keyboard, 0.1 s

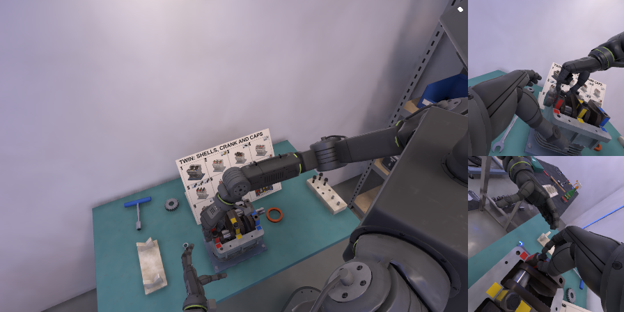R -93 749 389, 0 100 0, -85 0 -53, 8, tips 11 26 104, 15 55 105, 5 38 58, -8 35 52, -18 34 47. L -107 749 302, 51 36 78, 78 20 -59, 81, tips 12 25 95, 18 -104 95, 3 -104 96, -10 -104 93, -24 -101 75. Base. Camera 976, -3 72 70, 100 4 0

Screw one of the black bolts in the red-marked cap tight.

R> x6 thumb -2 3 0 index 3 -3 0
